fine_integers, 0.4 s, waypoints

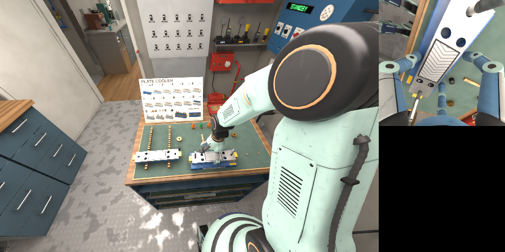R 374 48 68, 0 0 -100, 100 0 0, 92, tips 0 -54 147, 47 27 147, -47 28 147. Base. Head -5 49. Camera 46 204 680, 66 -5 -75, -8 -100 0
37352,4835,6797,22217,22210,-19,9224,0,-5394,14691,4664,2709,14686,-4703,2750,14690,0,0,0,-798,8489

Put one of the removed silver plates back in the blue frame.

37495,5794,13450,22212,22206,-6,9236,0,-5366,14691,4674,2702,14686,-4695,2744,14690,2,-6,0,-800,8490
